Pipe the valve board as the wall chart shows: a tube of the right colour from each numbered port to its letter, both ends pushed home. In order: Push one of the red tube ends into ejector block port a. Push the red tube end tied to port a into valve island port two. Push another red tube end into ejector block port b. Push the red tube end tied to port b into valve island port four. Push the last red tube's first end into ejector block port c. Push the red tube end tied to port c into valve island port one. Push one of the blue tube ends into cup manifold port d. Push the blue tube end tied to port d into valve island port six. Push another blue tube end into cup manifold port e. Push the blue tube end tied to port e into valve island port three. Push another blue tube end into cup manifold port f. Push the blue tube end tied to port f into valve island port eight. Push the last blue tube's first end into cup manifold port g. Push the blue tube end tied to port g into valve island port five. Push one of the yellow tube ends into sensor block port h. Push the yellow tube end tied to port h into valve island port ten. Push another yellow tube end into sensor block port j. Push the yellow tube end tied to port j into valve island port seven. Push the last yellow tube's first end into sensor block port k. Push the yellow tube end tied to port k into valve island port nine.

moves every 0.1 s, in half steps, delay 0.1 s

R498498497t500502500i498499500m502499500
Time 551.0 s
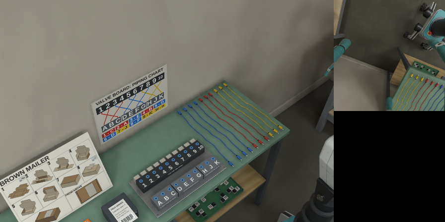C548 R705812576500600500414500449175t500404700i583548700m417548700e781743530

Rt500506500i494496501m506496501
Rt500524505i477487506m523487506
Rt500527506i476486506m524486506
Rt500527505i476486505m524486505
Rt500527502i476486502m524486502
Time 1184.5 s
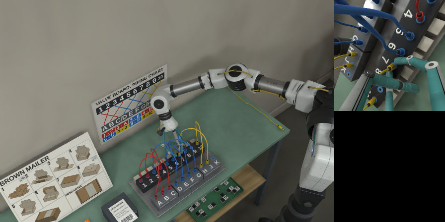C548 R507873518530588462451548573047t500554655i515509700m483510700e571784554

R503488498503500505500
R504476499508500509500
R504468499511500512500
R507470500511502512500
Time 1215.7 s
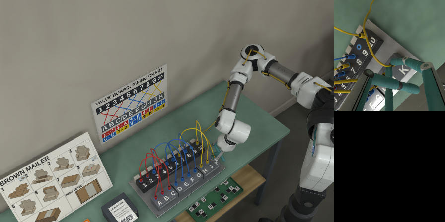C548 R546869514472592528563540433035t500553654i509504700m492504701e589773574

hold
R501502497501500497500
R501504497
R501506497
R501506497
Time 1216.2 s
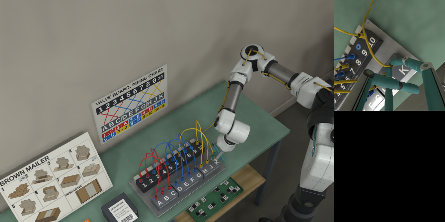C548 R546869514473592528564539434035t500553654i509504700m491503700e589773574

R502508499i498501499m502503499
R501508497i497503498m503505499
R501510497i495504498m504507499
R502510496i494506499m505508500
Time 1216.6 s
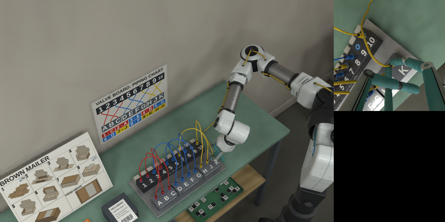C548 R546870514473592528564539434035t500553654i509503698m491503699e589774574

R503510498i493508501m506509501
R503512498i492509502m508509501
R502514499
R502514499
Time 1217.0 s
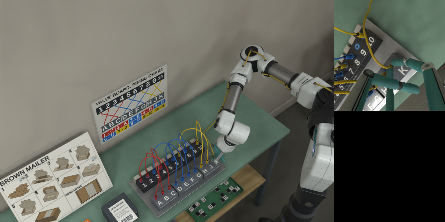C548 R547870514473592528564539434037t500553654i509506700m492507700e589775574

hold
Ri498498499m501496499
Ri497497498m501494498
Ri495497497m502493498
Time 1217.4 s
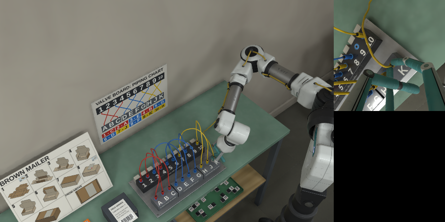C548 R547871514473592528564539434035t500553654i509503700m492504699e589775574

Ri493502498
Ri492506500m504500501
R499500498i491509501m506506502
R497494499
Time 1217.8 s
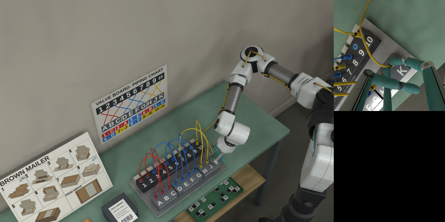C548 R547871514473592528564539434034t500553654i509502699m491501700e589775573

R499494498
hold
hold
R501500497
